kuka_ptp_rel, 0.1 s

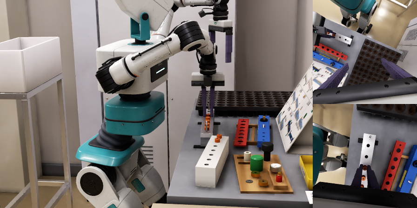R joints 119 -2 -105 101 -63 71 -7, 320 77 77, 0 0 -100, 98 19 0, 16. L joints 6 133 18 113 -41 92 -111, 316 332 262, 0 0 -100, -66 75 0, 128. Torso joints 273. Base. Camera 739 -1768 615, -32 91 -25, 95 32 -3

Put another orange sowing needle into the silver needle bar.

R: PTP_REL {A1 0.10, A2 -0.08, A3 0.18, A4 -0.27, A5 0.30, A6 0.38, A7 -0.15}
R: GRIP(0.3)
